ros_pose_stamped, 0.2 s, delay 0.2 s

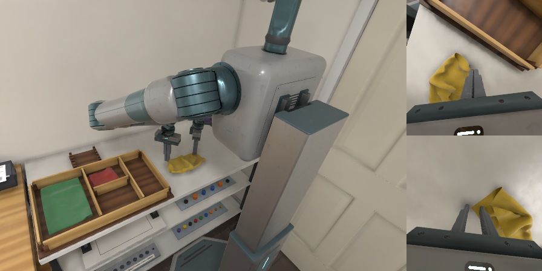R 510 -148 6, -3 2 -100, -75 66 4, 31. L 496 57 40, 0 0 -100, 77 63 -1, 1. Base. Camera -319 550 855, 62 -56 -56, -60 -79 12
right_pose: {position: {x: 0.5097, y: -0.1477, z: 0.0061}, orientation: {x: 0.409, y: -0.912, z: -0.017, w: 0.008}}
right_gripper: {position: 0.0309}
left_pose: {position: {x: 0.4957, y: 0.0566, z: 0.0404}, orientation: {x: -0.428, y: -0.904, z: 0.003, w: 0.001}}
left_gripper: {position: 0.0015}
base: {forward: 0.0000, left: 0.0000, turn_left: 0.000}

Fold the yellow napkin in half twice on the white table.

right_pose: {position: {x: 0.5064, y: -0.1452, z: 0.0015}, orientation: {x: 0.409, y: -0.912, z: -0.021, w: 0.006}}
right_gripper: {position: 0.0232}
left_pose: {position: {x: 0.4957, y: 0.0567, z: 0.0404}, orientation: {x: -0.427, y: -0.904, z: 0.003, w: 0.001}}
left_gripper: {position: 0.0006}
